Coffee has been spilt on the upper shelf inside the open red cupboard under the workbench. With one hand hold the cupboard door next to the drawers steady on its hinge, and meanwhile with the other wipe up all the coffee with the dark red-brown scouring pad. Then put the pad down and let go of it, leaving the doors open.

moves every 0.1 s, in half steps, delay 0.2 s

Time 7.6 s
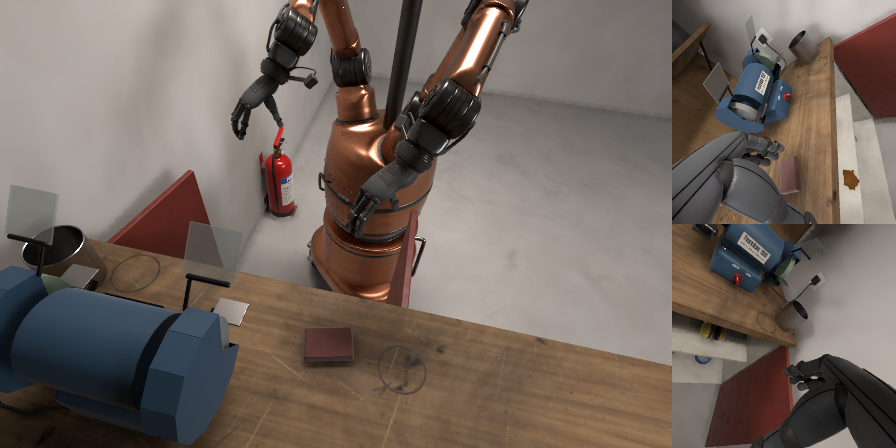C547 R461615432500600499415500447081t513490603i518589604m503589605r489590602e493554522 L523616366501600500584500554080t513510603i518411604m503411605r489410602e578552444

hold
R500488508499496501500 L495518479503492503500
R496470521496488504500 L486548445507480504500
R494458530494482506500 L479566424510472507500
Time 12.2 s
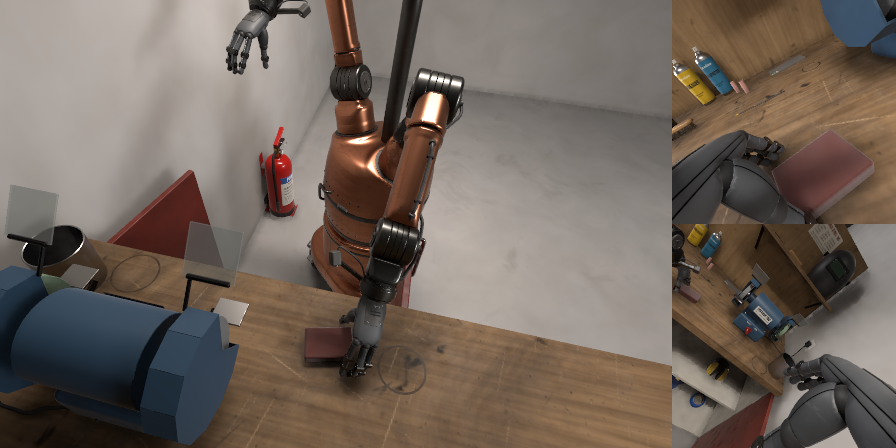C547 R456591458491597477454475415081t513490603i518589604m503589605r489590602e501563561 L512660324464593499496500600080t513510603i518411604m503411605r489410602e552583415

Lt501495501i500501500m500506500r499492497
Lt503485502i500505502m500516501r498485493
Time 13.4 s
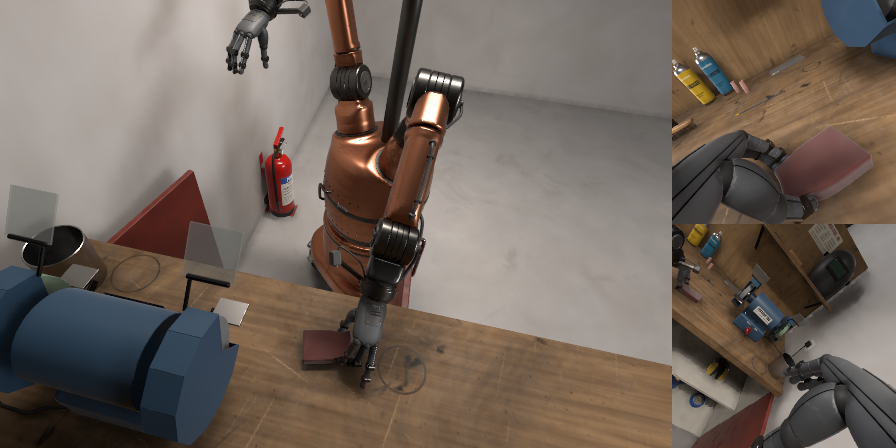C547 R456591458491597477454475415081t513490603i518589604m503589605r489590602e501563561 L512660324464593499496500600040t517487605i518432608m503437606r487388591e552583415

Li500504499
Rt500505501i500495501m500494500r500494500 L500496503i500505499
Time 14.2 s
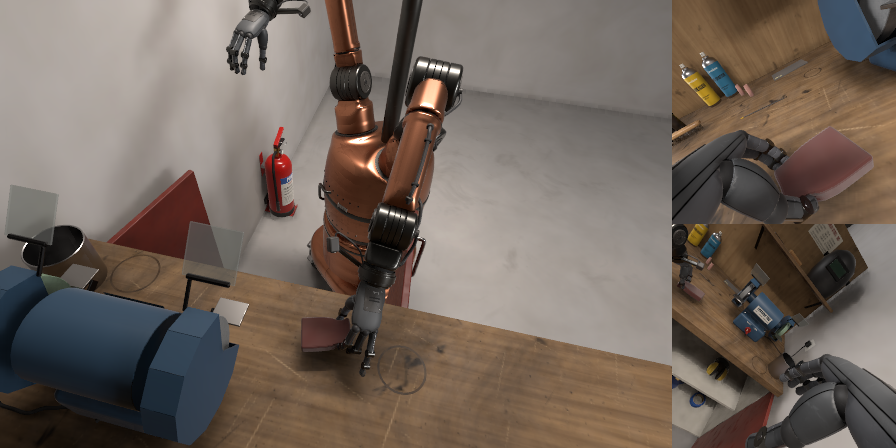C547 R456591458491597477454475415066t513502606i518579606m503582605r490581602e501562561 L511653327464593498494500600038t517487605i518436606m503437606r487388590e551580419

Rt501521500i500489501m500493500 L497478511500498500500
Rt500504500i500497500m500498500
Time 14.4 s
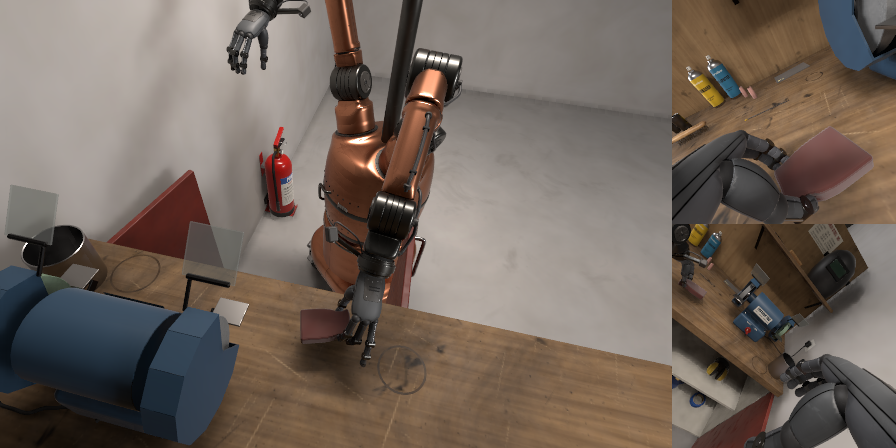C547 R456591458491597477454475415067t513500605i518579605m503579605r490578602e501563561 L511649330464593497493500600038t517487605i518436606m503437606r487388590e551577423

Rt500512499i500492500m500495500
Rt499489499i500505499m500502500 L500500500
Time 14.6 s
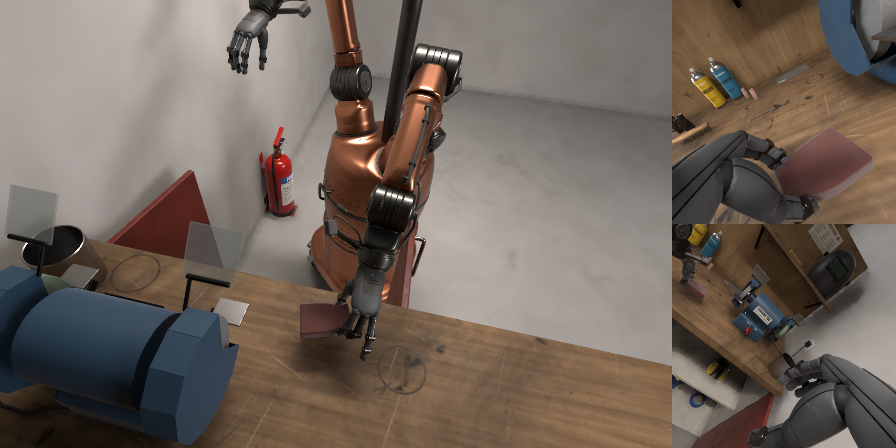C547 R456591458491597477454475415051t513511605i518573606m503576605r490578602e501562561 L511647331464593497492500600038t517487605i518436606m503437606r487388590e551576424

hold
hold
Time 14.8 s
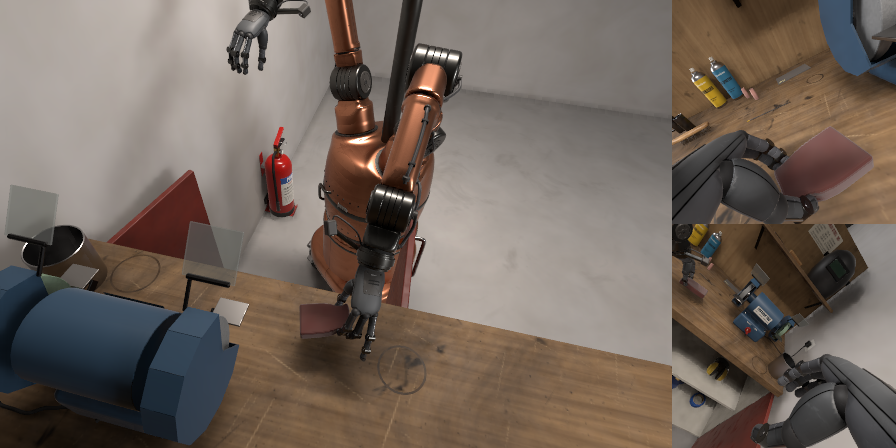C547 R456591458491597477454475415047t513513605i518571606m503575605r490578602e501563561 L511647331464593497492500600038t517487605i518436606m503437606r487388590e551576424

hold
R506498494503494500500i500501500 L491498538500492500500
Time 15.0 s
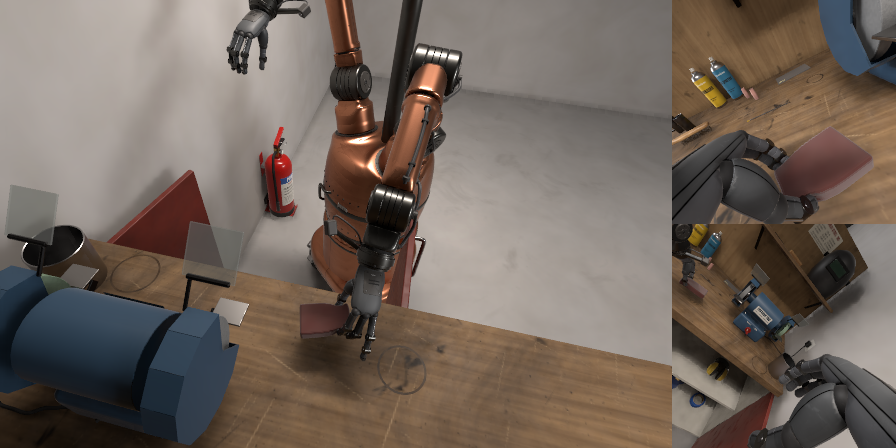C547 R456591458491597477454475415060t512504605i518576605m503577605r490578602e501563561 L511647331464593497492500600038t517487605i518436606m503437606r487388590e551576424

R510498490503488500500 L480498578499486499500e484464563
R508498491504486499500 L475496592499484499500e480464573
